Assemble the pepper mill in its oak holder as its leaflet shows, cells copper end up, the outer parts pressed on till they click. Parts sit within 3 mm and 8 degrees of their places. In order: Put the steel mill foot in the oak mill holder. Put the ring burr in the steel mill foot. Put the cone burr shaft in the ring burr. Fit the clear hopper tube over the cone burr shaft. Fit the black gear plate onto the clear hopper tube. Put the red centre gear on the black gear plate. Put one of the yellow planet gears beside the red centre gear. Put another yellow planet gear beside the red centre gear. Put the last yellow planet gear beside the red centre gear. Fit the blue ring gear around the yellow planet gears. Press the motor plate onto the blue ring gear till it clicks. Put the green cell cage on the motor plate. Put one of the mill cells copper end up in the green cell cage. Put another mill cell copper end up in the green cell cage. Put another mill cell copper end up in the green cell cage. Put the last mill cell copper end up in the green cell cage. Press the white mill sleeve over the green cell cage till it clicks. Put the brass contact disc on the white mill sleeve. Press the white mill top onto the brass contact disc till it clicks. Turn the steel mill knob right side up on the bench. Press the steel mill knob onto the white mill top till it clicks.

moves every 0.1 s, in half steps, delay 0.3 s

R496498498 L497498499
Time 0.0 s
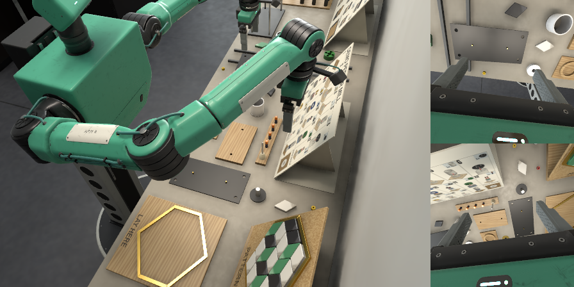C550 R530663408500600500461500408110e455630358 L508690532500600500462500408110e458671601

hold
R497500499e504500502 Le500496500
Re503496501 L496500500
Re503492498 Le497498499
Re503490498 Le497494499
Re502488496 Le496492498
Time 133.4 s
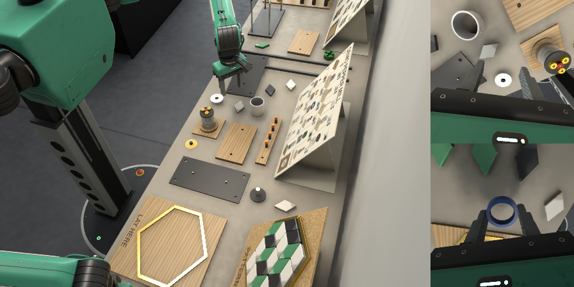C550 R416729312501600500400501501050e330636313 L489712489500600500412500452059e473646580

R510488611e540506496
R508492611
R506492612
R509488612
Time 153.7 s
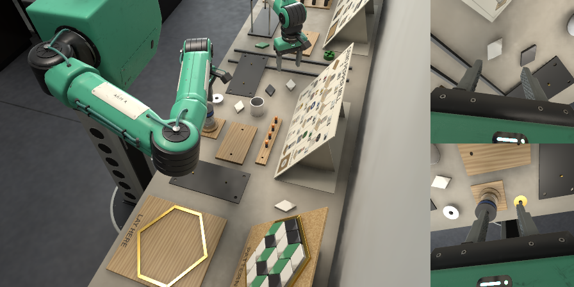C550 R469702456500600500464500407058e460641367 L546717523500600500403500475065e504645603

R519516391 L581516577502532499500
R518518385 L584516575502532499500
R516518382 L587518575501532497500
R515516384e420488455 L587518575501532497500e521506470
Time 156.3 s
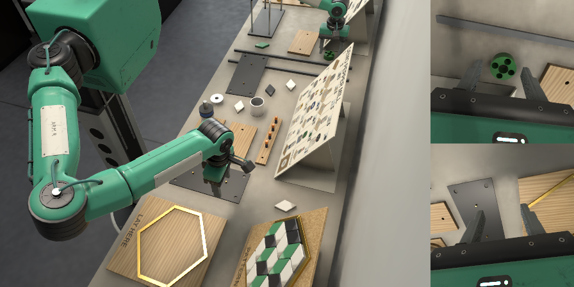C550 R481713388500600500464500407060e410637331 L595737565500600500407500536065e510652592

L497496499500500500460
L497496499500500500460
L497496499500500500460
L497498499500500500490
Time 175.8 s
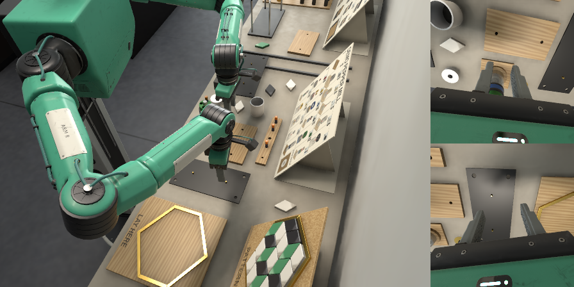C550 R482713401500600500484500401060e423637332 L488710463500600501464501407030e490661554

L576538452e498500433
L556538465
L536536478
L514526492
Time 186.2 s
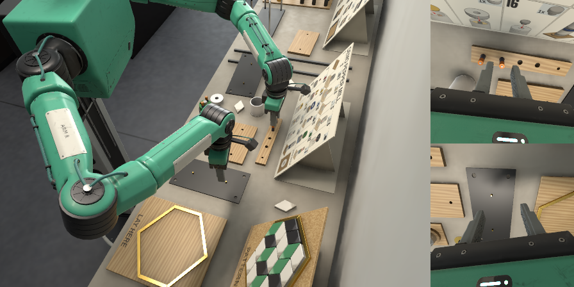C550 R482713401500600500484500401060e423637332 L526727462500600500464500407030e491660548

hold
L499498503
L498498501500500500470
hold
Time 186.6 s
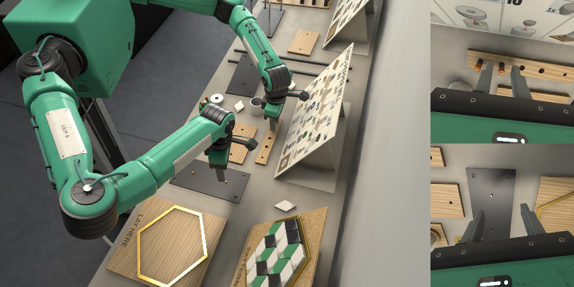C550 R482713401500600500484500401060e423637332 L526733462500600500464500407030e490663547

hold
hold
hold
hold
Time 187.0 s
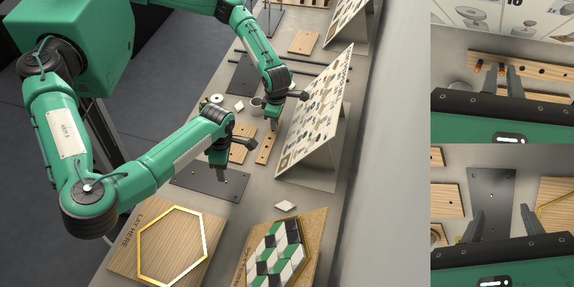C550 R482713401500600500484500401060e423637332 L526734462500600500464500407010e490663547

L498476504
L495452503
L488430503
L473420505e511462517
L447424509
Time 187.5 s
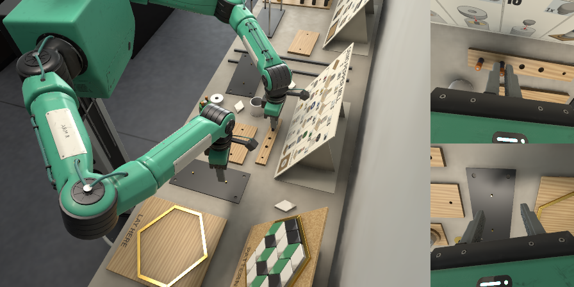C550 R482713401500600500484500401060e423637332 L526731462500600500464500407009e490663547

L424436514
L409448517
L406454519
L405456517e500486526
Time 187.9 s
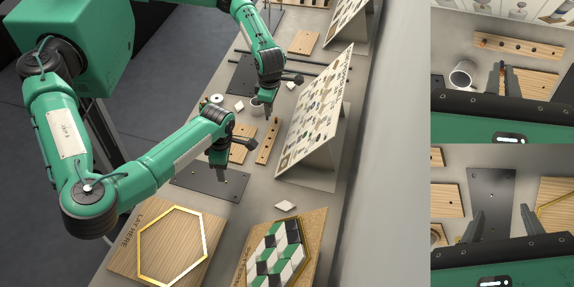C550 R482713401500600500484500401060e423637332 L518716463501600500464500407009e492656552

L405454514
L405454514
L404454515
L404454515
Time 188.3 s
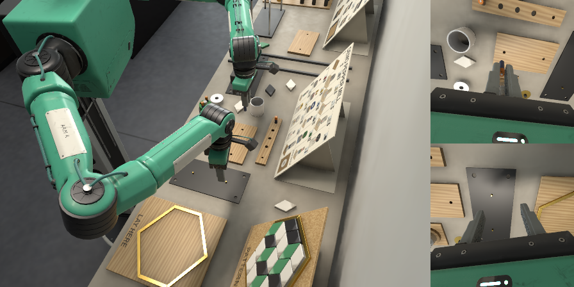C550 R482713401500600500484500401060e423637332 L499706466501600500464500407009e492653559

L411458516
L423476513
L443498510
L466514507
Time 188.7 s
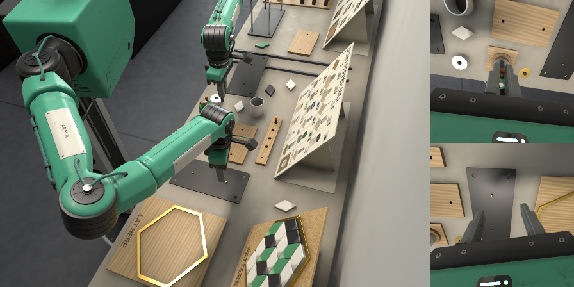C550 R482713401500600500484500401060e423637332 L480697469501600500464500407009e492651561

L487520506
L498520504
L498520504
L498516504
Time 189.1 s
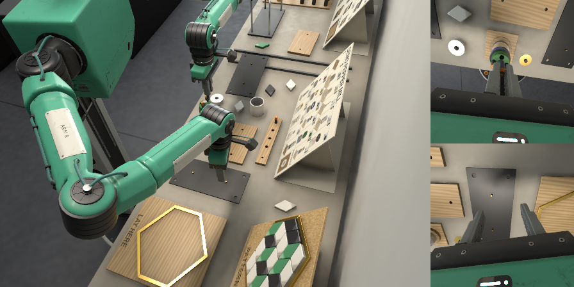C550 R482713401500600500484500401060e423637332 L470697471500600500464500407009e492652560

L498514504
hold
hold
hold
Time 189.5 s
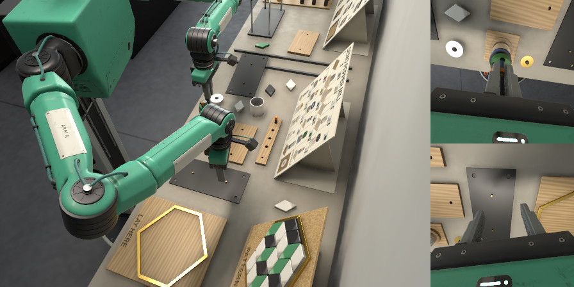C550 R482713401500600500484500401060e423637332 L470701471500600500464500407009e491655561

L498506501
L498514501
hold
L498502501
Le502494499
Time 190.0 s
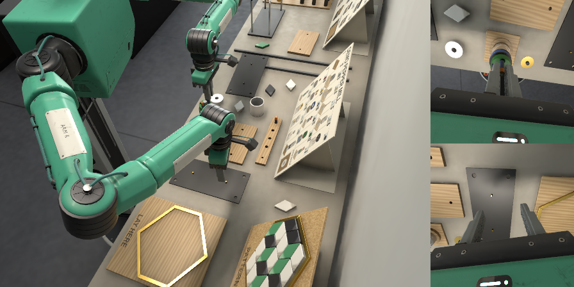C550 R482713401500600500484500401060e423637332 L470702471500600500464500407009e491656561

hold
hold
L498508501
L498518501
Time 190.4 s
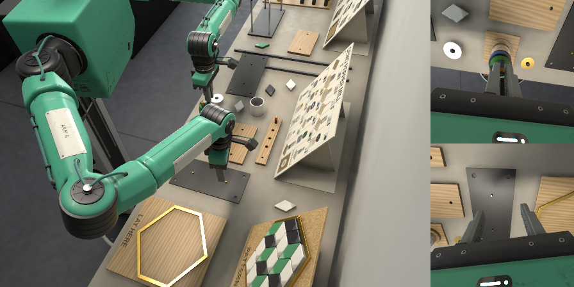C550 R482713401500600500484500401060e423637332 L470704471500600500464500407009e491656561

L497522502
L497518502
hold
L499502503
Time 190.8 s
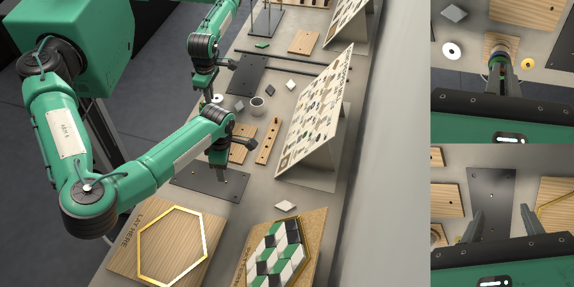C550 R482713401500600500484500401060e423637332 L470705471500600500464500407009e491657561

hold
hold
L498498501500500500514
L498498501500500500506
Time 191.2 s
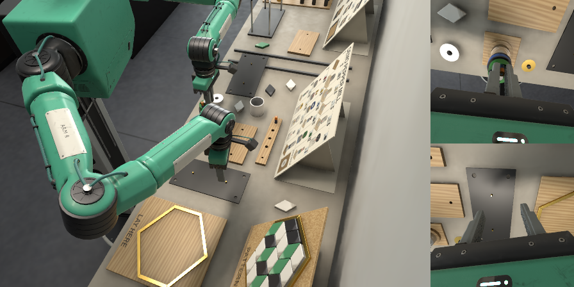C550 R482713401500600500484500401060e423637332 L470708471500600500464500407009e490658561

hold
hold
hold
hold
L518504503500500500515
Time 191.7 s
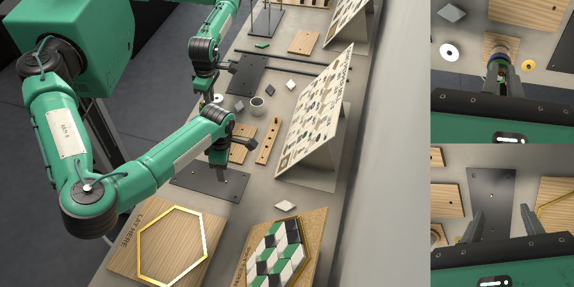C550 R482713401500600500484500401060e423637332 L470708471500600500464500407015e490658561

L543510504
L564516505
L579520505
L593522506
L600522506499498498500e501492506
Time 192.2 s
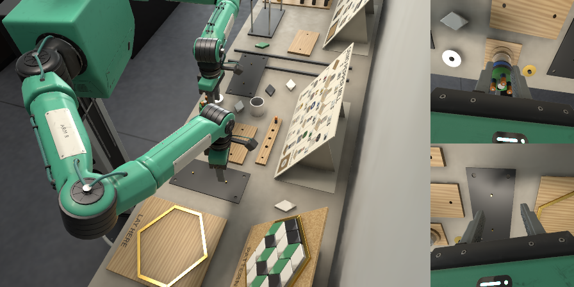C550 R482713401500600500484500401060e423637332 L476709471500600500464500407030e490658562

L602522505e503492498
L601522503e504496491
L600524501e503502482
L597524501e504500476
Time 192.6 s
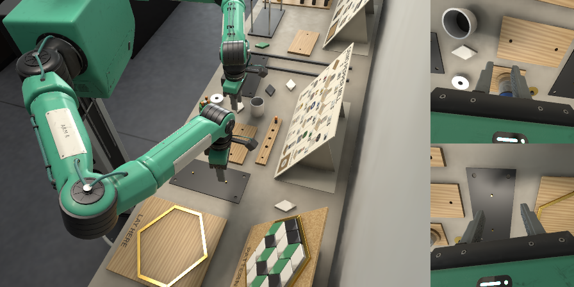C550 R482713401500600500484500401060e423637332 L496714471500600500464500407030e490657564

L589526503e505502474
L578526504e503504475
L556528503
L534526505
